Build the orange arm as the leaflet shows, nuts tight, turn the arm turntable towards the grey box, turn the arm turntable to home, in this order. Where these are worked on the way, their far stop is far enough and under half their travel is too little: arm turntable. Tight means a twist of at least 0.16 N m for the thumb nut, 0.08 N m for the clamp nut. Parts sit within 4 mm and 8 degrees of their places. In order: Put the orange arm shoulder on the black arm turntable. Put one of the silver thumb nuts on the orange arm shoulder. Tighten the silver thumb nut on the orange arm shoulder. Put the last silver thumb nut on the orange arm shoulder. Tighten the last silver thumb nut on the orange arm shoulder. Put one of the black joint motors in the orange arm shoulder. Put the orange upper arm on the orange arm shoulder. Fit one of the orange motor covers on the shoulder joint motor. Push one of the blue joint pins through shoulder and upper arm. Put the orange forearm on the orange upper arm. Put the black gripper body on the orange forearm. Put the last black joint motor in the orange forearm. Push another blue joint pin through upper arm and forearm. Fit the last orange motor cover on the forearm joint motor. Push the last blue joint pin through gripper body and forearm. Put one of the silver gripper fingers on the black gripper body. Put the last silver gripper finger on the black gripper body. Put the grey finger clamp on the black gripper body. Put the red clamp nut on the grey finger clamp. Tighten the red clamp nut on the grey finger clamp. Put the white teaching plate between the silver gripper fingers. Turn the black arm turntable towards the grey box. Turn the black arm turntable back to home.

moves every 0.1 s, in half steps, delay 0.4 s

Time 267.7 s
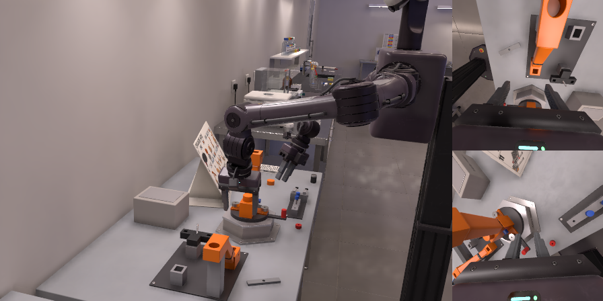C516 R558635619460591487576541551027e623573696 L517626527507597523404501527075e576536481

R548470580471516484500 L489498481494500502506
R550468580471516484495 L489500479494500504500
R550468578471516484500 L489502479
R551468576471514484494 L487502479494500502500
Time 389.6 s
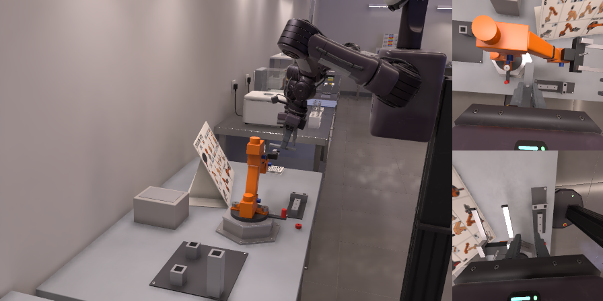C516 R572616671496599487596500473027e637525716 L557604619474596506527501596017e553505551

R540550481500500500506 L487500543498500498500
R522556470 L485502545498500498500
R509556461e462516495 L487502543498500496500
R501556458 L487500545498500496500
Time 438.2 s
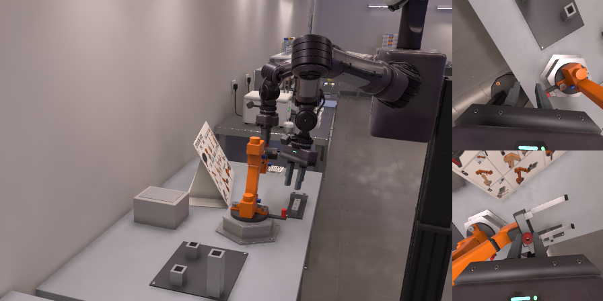C516 R546615663498600497559504581022e610525699 L559621564486598488437500577032e556514510

R502498500498578498500
R502500500498578498500
R502500500498576498500
R502498500498576498500
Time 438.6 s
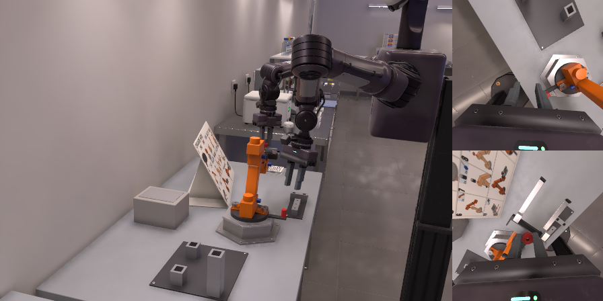C516 R546615663498600498594502535022e610529699 L559621564486598488437500577032e556514510

R504498500500576498500
R504498500500578498500
R504500500498578498500
R502500500498576498500
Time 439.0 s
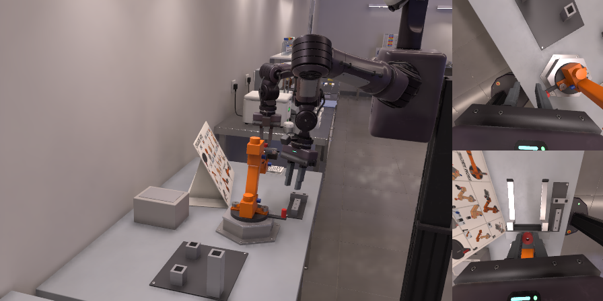C516 R545615663499600497597500476022e610532699 L559621564486598488437500577032e556514510

R502498500500576498500
R502498500500576498500
R502498500500578498500
R502500500498578498500
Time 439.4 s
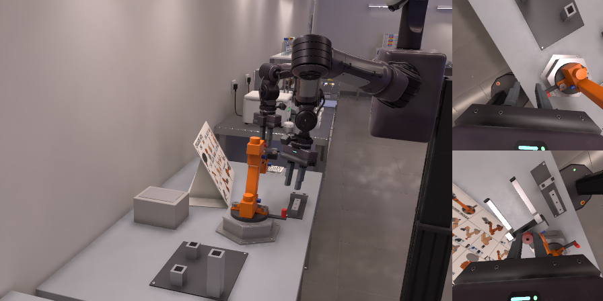C516 R545615663500600496566497425022e610536700 L559621564486598488437500577032e556514510

R502500500498576498500
R504498502500576498500
R504498502500578496500
R502500502500560498500
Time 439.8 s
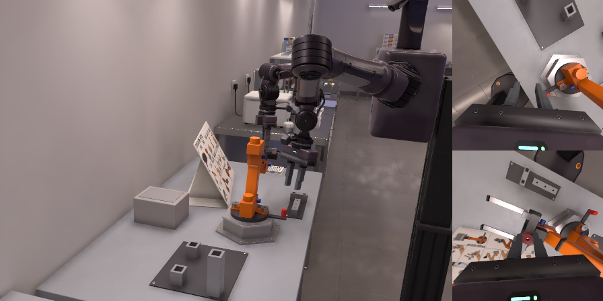C516 R545615663500600496513496401022e610536700 L559621564486598488436500577032e556514510

R502500502500528500500
hold
R504498500
hold
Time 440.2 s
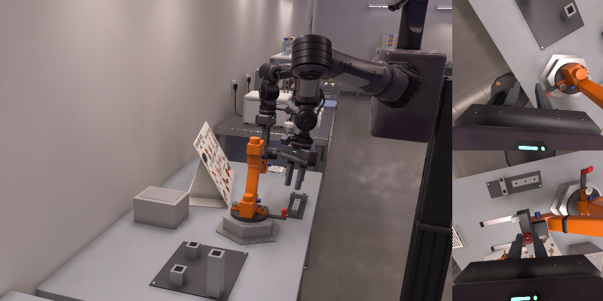C516 R545615664500600495457495410022e611536700 L559621564486598488436500577032e556514510

R502498500500500500515
R502500500500500500513
hold
hold
R504498500
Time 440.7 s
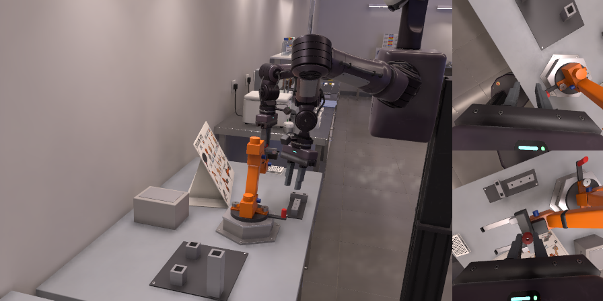C516 R545615664499600495450495413022e611537700 L559621564486598488437500577032e556514510

hold
hold
hold
hold
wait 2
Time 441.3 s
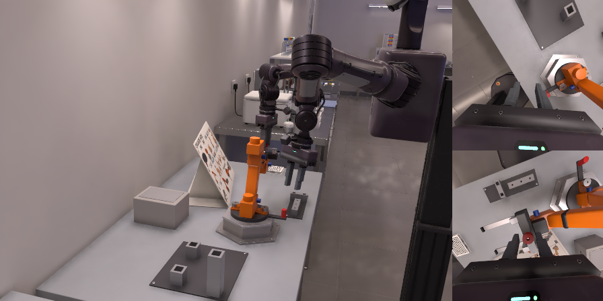C516 R545615664499600495450495413035e611537700 L559621564486598488437500577032e556514510

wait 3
R502498500500486502500
R502498500500462502500
R504498498500446502500
R502498498502440502500
R502500500502440502500
R504500500502440502500
R504498500500440502500
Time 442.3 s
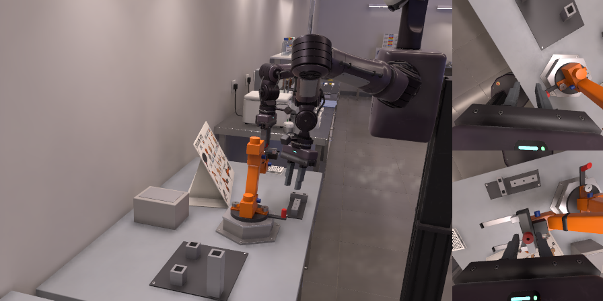C516 R545615664500600494463495407035e611536700 L559621564486598488437500577032e556514510

R504498500500442502500
R502498500502442504500
R502498500502440504500
R504498500502440502500
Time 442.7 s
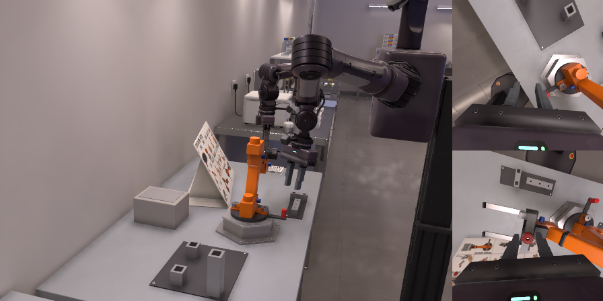C516 R545615663500600496509496400035e610535700 L559621564486598488436500577032e556514510

R504500498500440502500
R502498498500440502500
R504498500502442502500
R504498500502442504500
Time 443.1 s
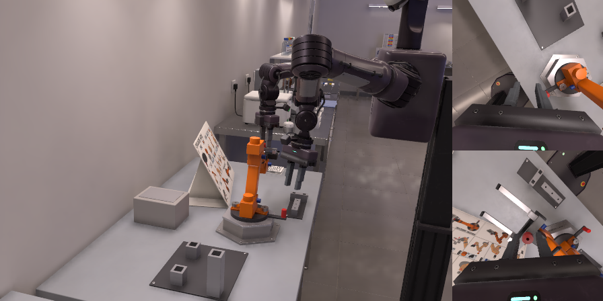C516 R545615663500600496552497415035e610533699 L559621564486598488437500577032e556514510

R502500500500440504500
R502500500500440502500
R502498500502440502500
R502498500502442502500
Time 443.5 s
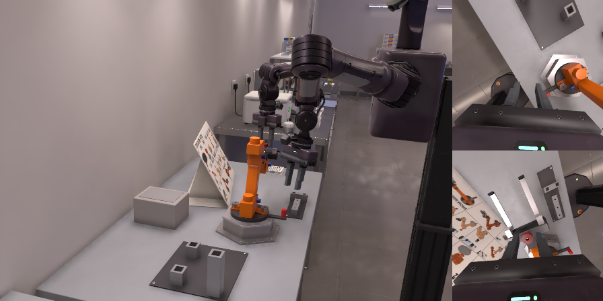C516 R545615663500600497585498447035e610532699 L559621564486598488437500577032e556514510

R504498500502442502500
R504498500500440504500
R502498500500440504500
R502498502502440502500
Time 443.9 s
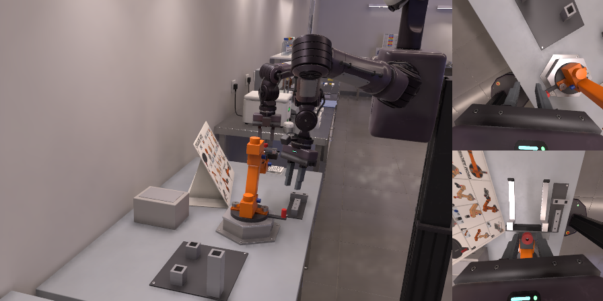C516 R545615663500600497600500491035e609530699 L559621564486598488437500577032e556514510

R502498500502440502500
R502500498500442502500
R504500498500442502500
R504498500502440504500
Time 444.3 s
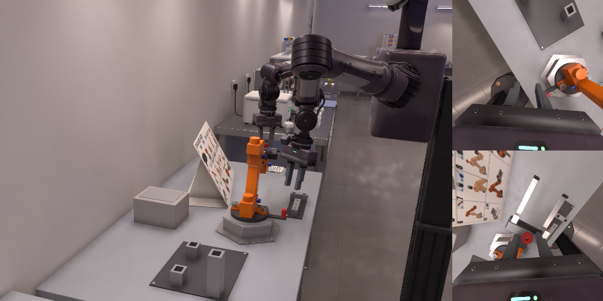C516 R546615663499600498593502537035e610528699 L559621564486598488437500577032e556514510

R504498500502454502500
R502498500500480500500
hold
hold
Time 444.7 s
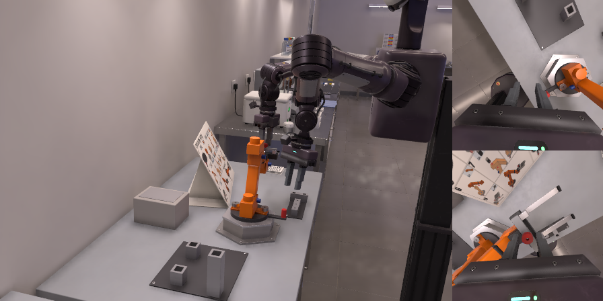C516 R546615663498600498567503575035e609526698 L559621564486598488436500577032e556514510

hold
hold
hold
hold
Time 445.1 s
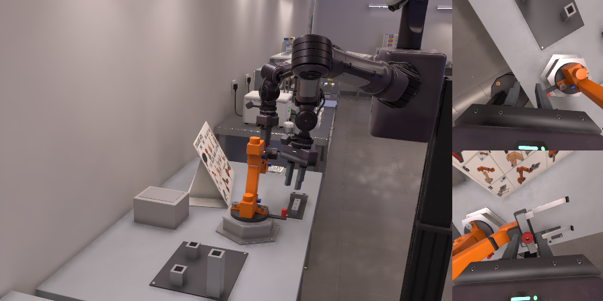C516 R546615663498600498549503587035e609525698 L559621564486598488437500577032e556514510

R504498500500500500496
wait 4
R502500500500500502496
hold
R504498500500500500496
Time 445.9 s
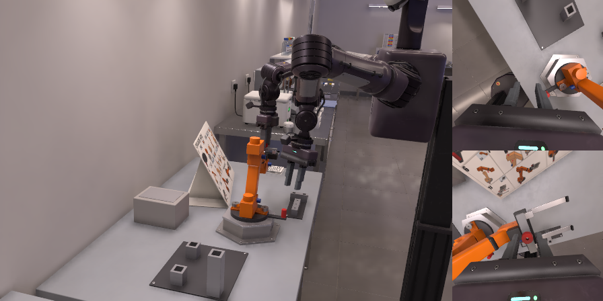C516 R546615663498600498550503587032e609525698 L559621564486598488437500577032e556514510

hold
R502498500500500500496
hold
R504498500500500500496
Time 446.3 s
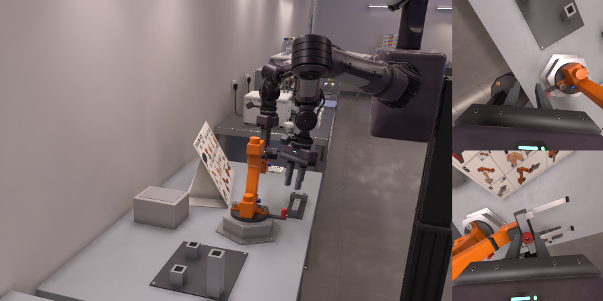C516 R546615663498600498550503587023e610525698 L559621564486598488437500577032e556514510

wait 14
R502500502500518500500
R502500502500550498500
R504498500498570498500
R504498500498576498500
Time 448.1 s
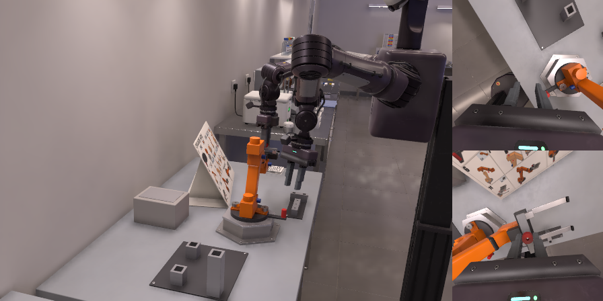C516 R546615663498600498550503587022e610525698 L559621564486598488437500577032e556514510

R504498500498576498500
R502500500500576498500
R502500502500578496500
R504498500498578496500
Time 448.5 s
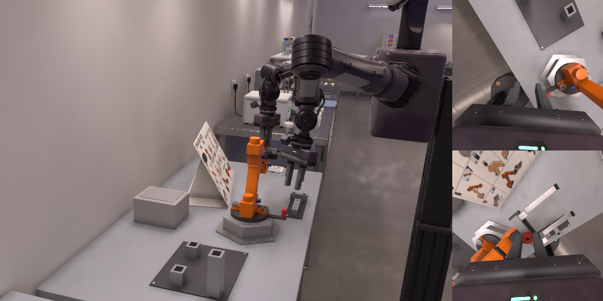C516 R546615663498600498580503560022e610527699 L559621564486598488437500577032e556514510

R504498500498576498500
R502500500500576498500
R502498500500576498500
R504498500498578498500
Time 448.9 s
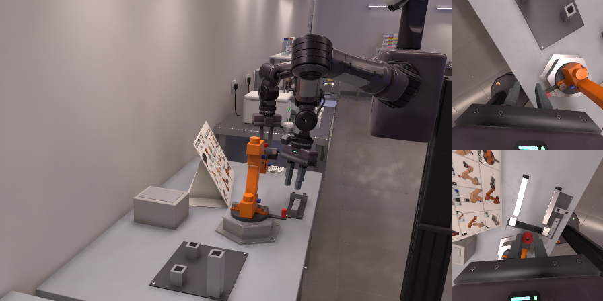C516 R545615663500600497600500505022e609531699 L559621564486598488436500577032e556514510

R504500502498578498500
R502500502500576498500
R502498502500576498500
R502498500500576498500
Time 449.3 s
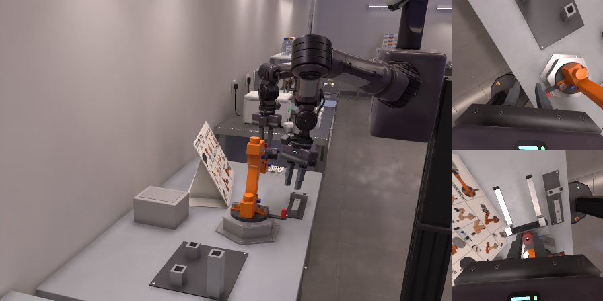C516 R545615663500600497585498448022e610534699 L559621564486598488437500577032e556514510

R504498500500578498500
R504498500498578498500
R502500500498576498500
R502500500500576496500
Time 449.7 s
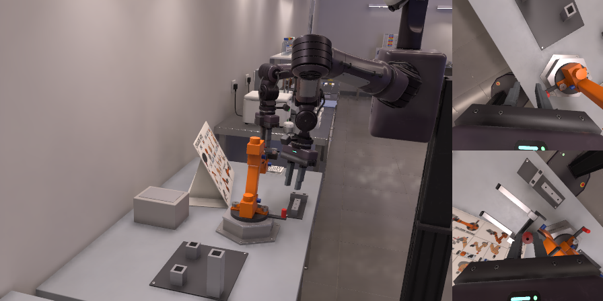C516 R545615663500600496541496409022e610536700 L559621564486598488436500577032e556514510

R504500500500576496500
R504498502500560498500
R504498502500528500500
hold
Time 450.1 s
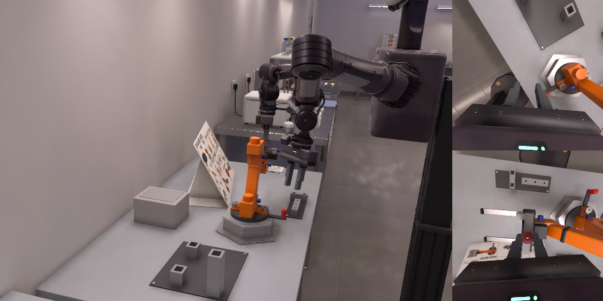C516 R545615663500600495483495402022e611537700 L559621564486598488437500577032e556514510

hold
R504498500500500500514
hold
hold
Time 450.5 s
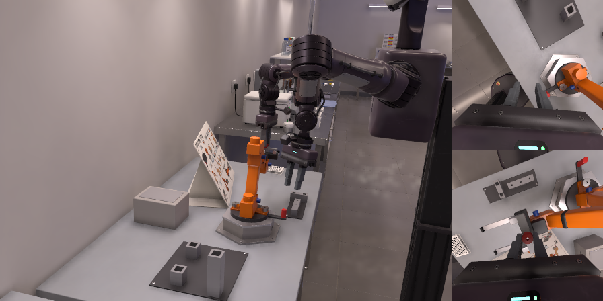C516 R545615664499600494450495413022e611537700 L559621564486598488437500577032e556514510

hold
hold
hold
hold
hold
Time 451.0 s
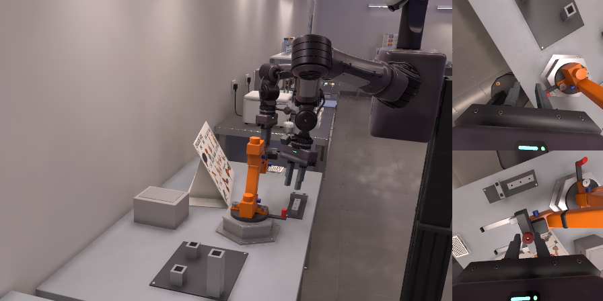C516 R545615664500600494450495414035e611537700 L559621564486598488437500577032e556514510

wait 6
R502500500500486502500
R502500500500462502500
R502498500502446502500
R502498498502440502500
R504498498502440502500
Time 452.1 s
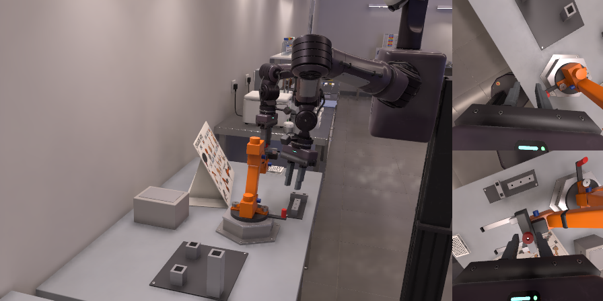C516 R545615664500600494450495413036e611537700 L559621564486598488437500577032e556514510

R504498500500440502500
R504498500500440502500
R502498500502442502500
R502498500502442504500
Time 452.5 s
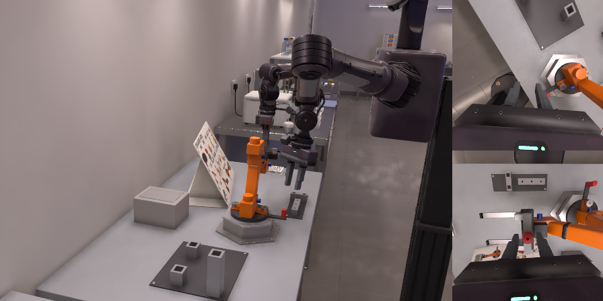C516 R545615663500600495485495401036e610536700 L559621564486598488436500577032e556514510

R502498500500440504500
R504500500500440502500
R504500500502440502500
R502498498502440502500
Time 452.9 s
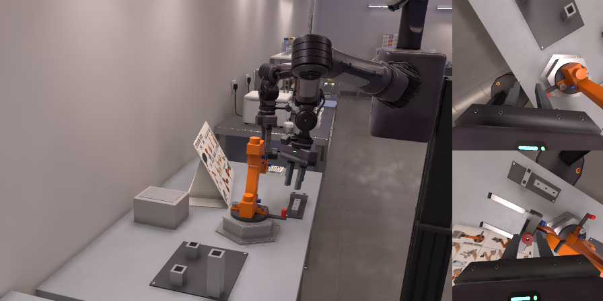C516 R545615663501600496531495405036e610534699 L559621564486598488437500577032e556514510

R502498498502442502500
R502498500500442502500
R504498500500440504500
R504500502502440504500
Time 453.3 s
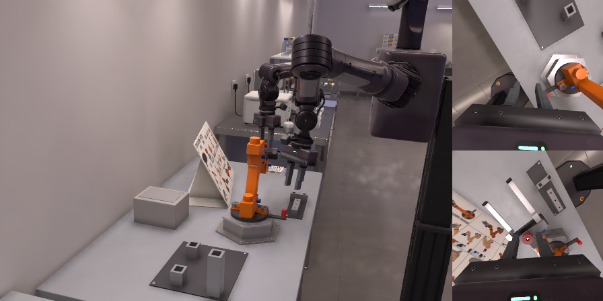C516 R545615663501600496571497429036e610533699 L559621564486598488437500577032e556514510

R504500502502440502500
R502498500500440502500
R502498500500442502500
R502498500502442502500
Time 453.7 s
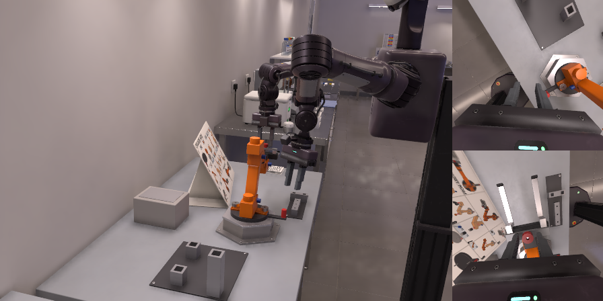C516 R545615662500600497595499468036e609531699 L559621564486598488437500577032e556514510

R502498498502440504500
R504498500500440504500
R504498500500440502500
R504498500502442502500
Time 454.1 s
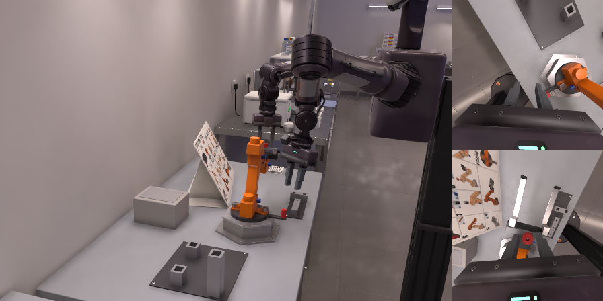C516 R546615663500600498599500514036e609529699 L559621564486598488437500577032e556514510

R502500500502442502500
R502498500500440502500
R502498500500454502500
R502498500500480502500
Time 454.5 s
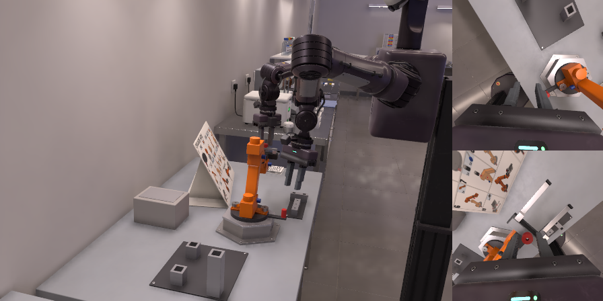C516 R546615663499600498582502557036e609527698 L559621564486598488437500577032e556514510

hold
R504498500500500500500
hold
hold
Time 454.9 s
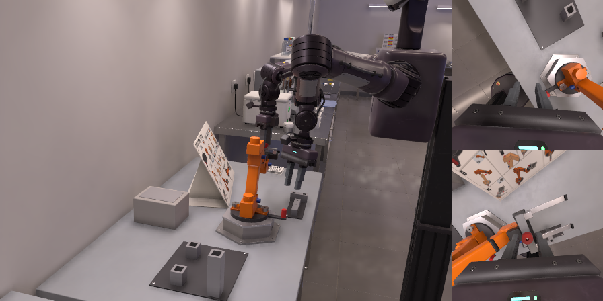C516 R546615663498600498551503586036e609525698 L559621564486598488437500577032e556514510

R502500500
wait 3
R504498500500500500496
hold
hold
R502498500500500502496
hold
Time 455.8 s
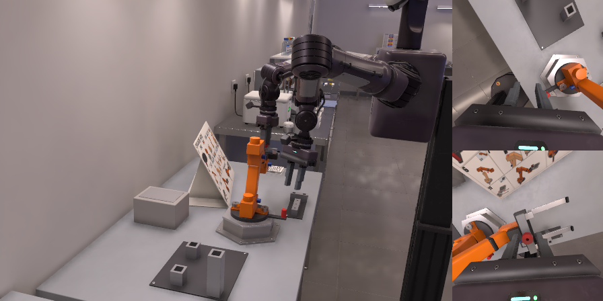C516 R546615663498600498550503587036e609525698 L559621564486598488437500577032e556514510

R502498500500500500496
hold
R504500500500500500496
hold
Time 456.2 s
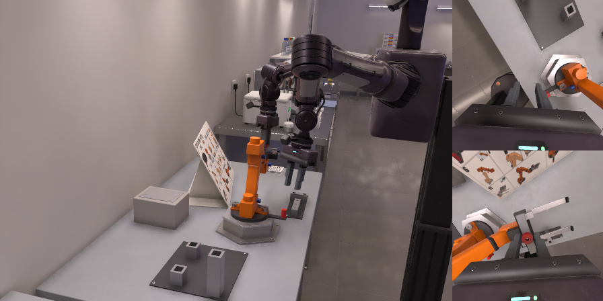C516 R546615663497600498550503587028e610525698 L559621564486598488437500577032e556514510

R504498500500500500496
hold
hold
hold
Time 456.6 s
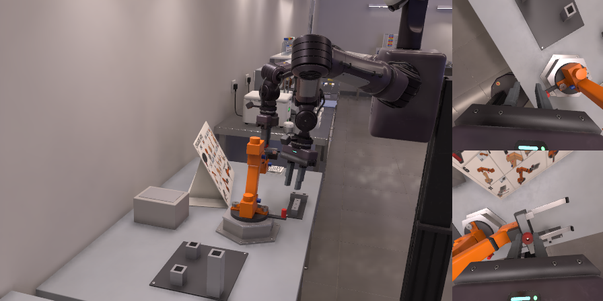C516 R546615663498600498550503587022e610525698 L559621564486598488436500577032e556514510

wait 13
R504500500500518500500
R504500500500550498500
R504500500498570498500
R502500500498576498500
R502498500500576496500
R502498498500576496500
R502500498498578498500
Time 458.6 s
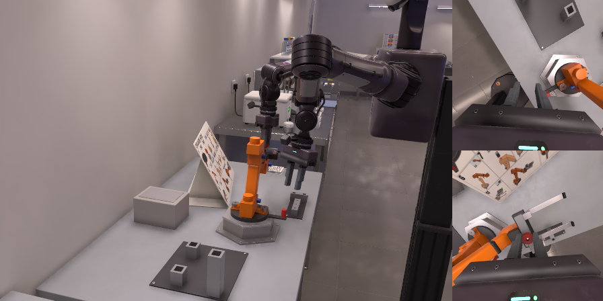C516 R546615663498600498565503576022e610526698 L559621564486598488437500577032e556514510

R504500500498578498500
R504498498498576498500
R502500498500576498500
R502500498500576498500
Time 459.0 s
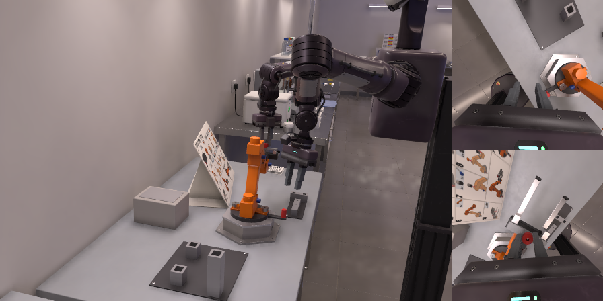C516 R546615663500600498596501527022e609530698 L559621564486598488437500577032e556514510

R502500498498576498500
R502500500498578498500
R502498500498578498500
R502498500500576498500
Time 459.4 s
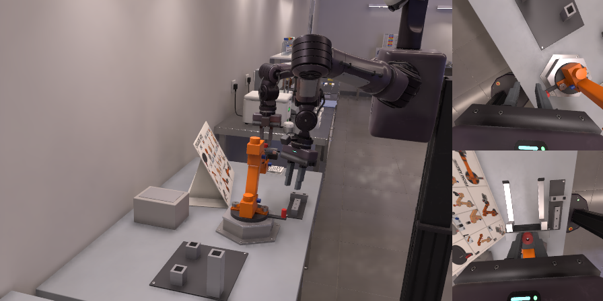C516 R545615663501600497595499468022e609533699 L559621564486598488437500577032e556514510

R502500498500576498500
R502500498500576498500
R502500500498576498500
R502498500498578498500
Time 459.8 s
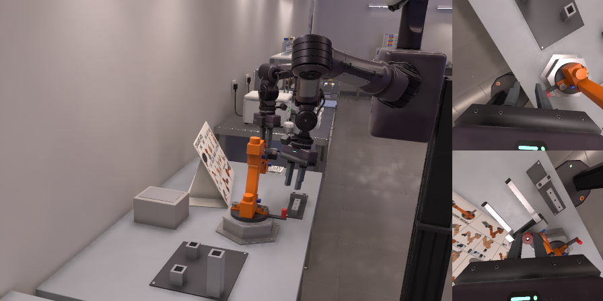C516 R545615663501600496560496420022e610536699 L559621564486598488437500577032e556514510

R502498500500578498500
R502500500500576498500
R502500500498558498500
R504498500500528498500
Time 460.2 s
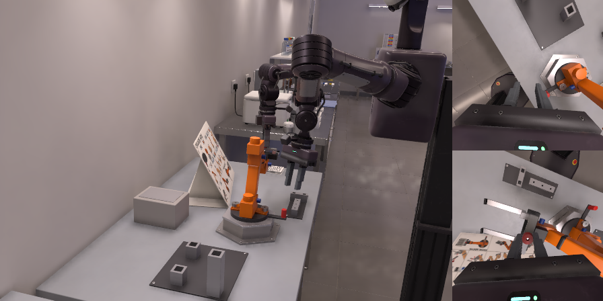C516 R545615663500600495505495400022e610537700 L559621564486598488436500577032e556514510

hold
R502500500500500500500
hold
hold
